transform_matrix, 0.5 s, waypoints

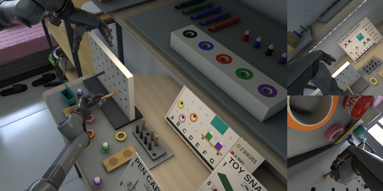R 650 38 93, 98 19 1, -18 92 -35, 1, tips 17 37 123, 24 55 124, 6 55 124, -14 43 57. L 630 -37 432, 0 0 -100, -100 0 0, 96, tips 17 13 122, 29 -106 123, 6 -107 125, -18 -107 121. Camera 476 -727 921, 30 62 -73, 90 -44 0
right matrix: 0.081 -0.176 0.981 0.650 -0.339 0.921 0.193 0.038 -0.937 -0.348 0.015 0.093; gripper: 0.001; thumb: 0.017 0.037 0.123; index: 0.024 0.055 0.124; middle: 0.006 0.055 0.124; ring: -0.014 0.043 0.057
left matrix: 0.001 -1.000 -0.001 0.630 -1.000 -0.001 0.000 -0.037 0.000 0.001 -1.000 0.432; gripper: 0.096; thumb: 0.017 0.013 0.122; index: 0.029 -0.106 0.123; middle: 0.006 -0.107 0.125; ring: -0.018 -0.107 0.121

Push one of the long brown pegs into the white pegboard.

right matrix: 0.081 -0.175 0.981 0.659 -0.338 0.921 0.193 0.039 -0.938 -0.348 0.015 0.093; gripper: 0.000; thumb: 0.018 0.050 0.119; index: 0.024 0.049 0.122; middle: 0.006 0.048 0.120
left matrix: 0.000 -1.000 0.000 0.630 -1.000 0.000 0.000 -0.037 0.000 0.000 -1.000 0.432
